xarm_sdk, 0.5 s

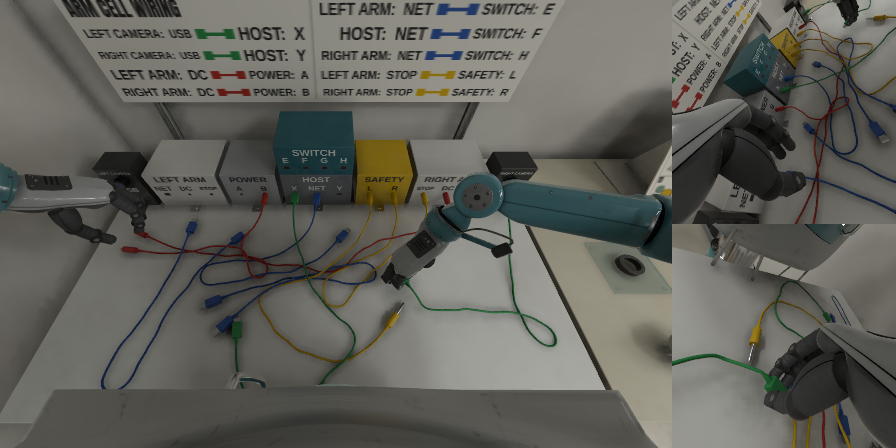R 344 -136 37, 4 1 -100, -48 88 -1, 12, tips 15 31 124, 24 58 125, 6 58 125. L 371 363 172, 0 0 -100, -64 77 0, 28, tips 15 -26 124, 24 -68 125, 6 -68 126. Base. Head 0 55. Camera 125 0 547, 57 0 -82, 0 -100 0
right.set_servo_cartesian([344.0, -135.6, 37.0, -179.6, 2.3, -151.0])
right.set_gripper_position(103)
right.move_thumb(15.1, 31.2, 124.3)
right.move_index(24.1, 58.1, 125.3)
right.move_middle(5.9, 57.6, 125.2)
left.set_servo_cartesian([370.6, 362.7, 172.1, -179.9, 0.1, -139.9])
left.set_gripper_position(244)
left.move_thumb(15.1, -25.7, 124.2)
left.move_index(23.7, -68.0, 125.1)
left.move_middle(5.9, -68.5, 125.7)
base.move(0.0, 0.0, 0.0)
head.move(0.1, 55.3)

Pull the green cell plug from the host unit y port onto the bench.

right.set_servo_cartesian([344.3, -135.7, 23.1, -179.5, 2.4, -151.1])
right.set_gripper_position(0)
right.move_thumb(16.3, 49.4, 118.3)
right.move_index(22.3, 48.8, 122.5)
right.move_middle(5.4, 48.2, 120.5)
left.set_servo_cartesian([370.5, 362.6, 172.3, -179.8, 0.0, -140.0])
left.set_gripper_position(247)
left.move_thumb(15.5, -25.6, 124.2)
left.move_index(23.7, -68.1, 125.1)
left.move_middle(5.8, -68.5, 125.7)
